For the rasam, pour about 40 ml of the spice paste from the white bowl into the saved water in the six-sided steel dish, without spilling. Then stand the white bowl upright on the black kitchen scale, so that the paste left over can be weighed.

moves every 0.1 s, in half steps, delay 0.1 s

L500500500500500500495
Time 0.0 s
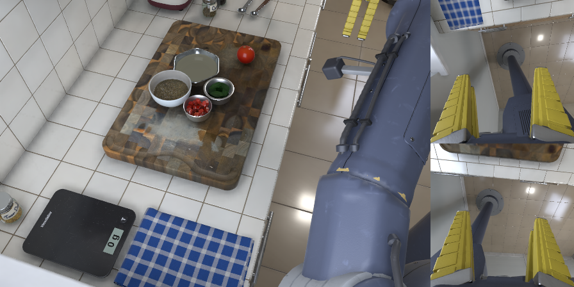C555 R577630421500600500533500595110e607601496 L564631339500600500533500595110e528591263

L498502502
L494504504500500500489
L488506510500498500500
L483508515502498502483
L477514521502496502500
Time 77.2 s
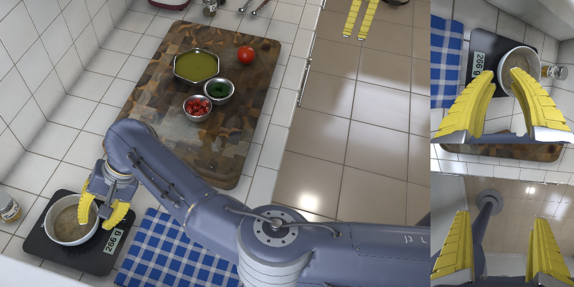C555 R577630421500600500533500595110e607601496 L435699337454584471412453504030e521631294

L512446512500500500515
L517444519
L521444525500500498532
L527448535
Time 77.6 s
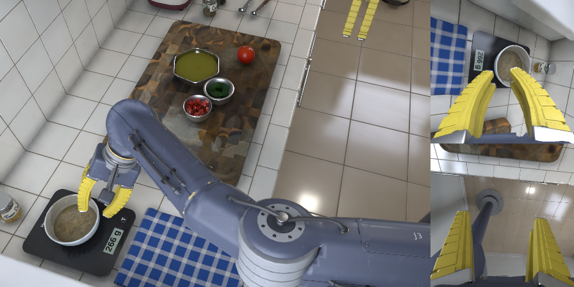C555 R577630421500600500533500595110e607601496 L438689340454584472412453504030e521624293

L532450541498500500540
L536454545498500500535
L538458547500500500539
L536466553
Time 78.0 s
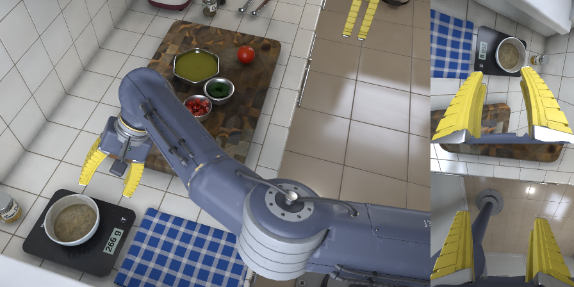C555 R577630421500600500533500595110e607601496 L446677350454584471412453505085e522614297

L536472553500500498525
L532478551
L528482543
L521488531
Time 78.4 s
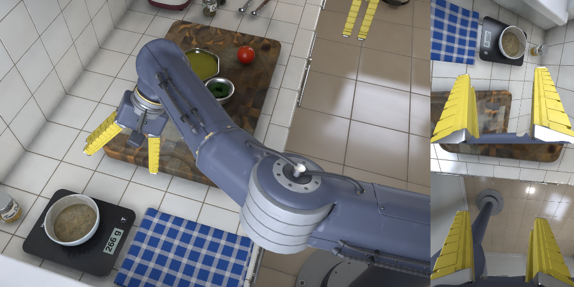C555 R577630421500600500533500595110e607601496 L452673359454584471411454505110e523611302

L515494521
L508498510
hold
hold
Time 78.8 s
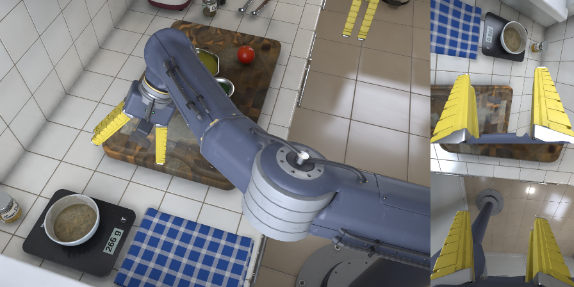C555 R577630421500600500533500595110e607601496 L455671363455584471411454505110e524609306

hold
hold
hold
hold
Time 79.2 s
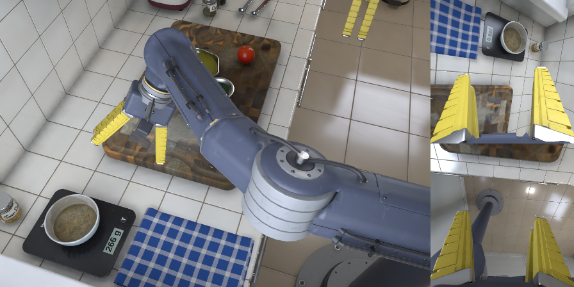C555 R577630421500600500533500595110e607601496 L455671363455584471411454505110e524609306

hold
hold
hold
hold
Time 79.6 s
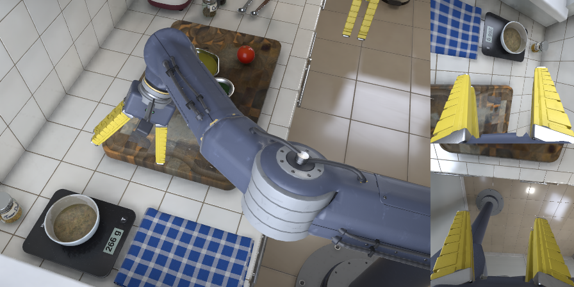C555 R577630421500600500533500595110e607601496 L455671363455584471411454505110e524609306

hold
hold
hold
hold
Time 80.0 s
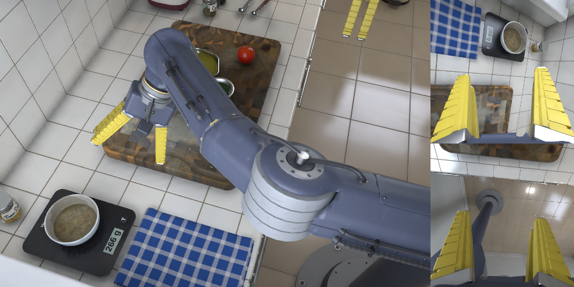C555 R577630421500600500533500595110e607601496 L455671363455584471411454505110e524609306

hold
hold
hold
hold
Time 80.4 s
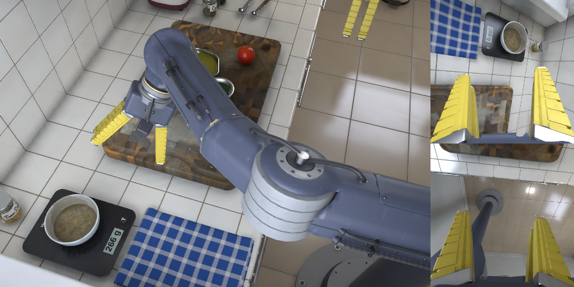C555 R577630421500600500533500595110e607601496 L455671363455584471411454505110e524609306

hold
hold
hold
hold
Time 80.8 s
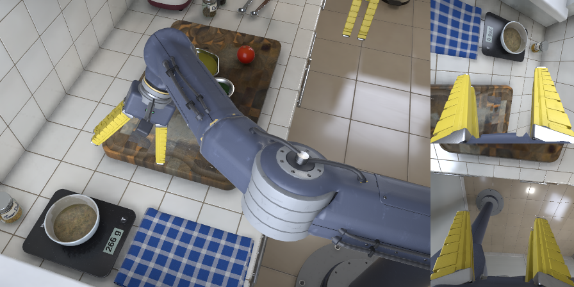C555 R577630421500600500533500595110e607601496 L455671363455584471411454505110e524609306

hold
hold
hold
hold
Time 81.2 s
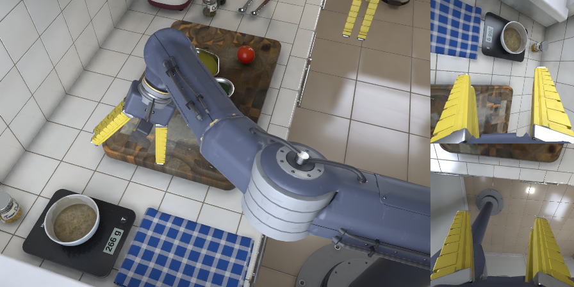C555 R577630421500600500533500595110e607601496 L455671363455584471411454505110e524609306

hold
hold
hold
hold
